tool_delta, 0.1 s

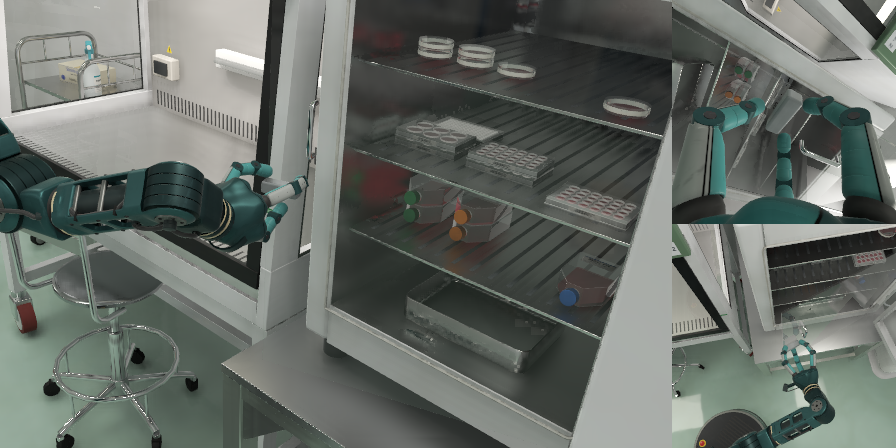R -55 404 924, 50 0 87, 0 -100 0, 52, tips 0 -34 153, 30 17 153, -29 17 152. Camera 1616, 3 44 90, 100 -7 0

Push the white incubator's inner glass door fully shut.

R507500536499496500501i500501500m500500501
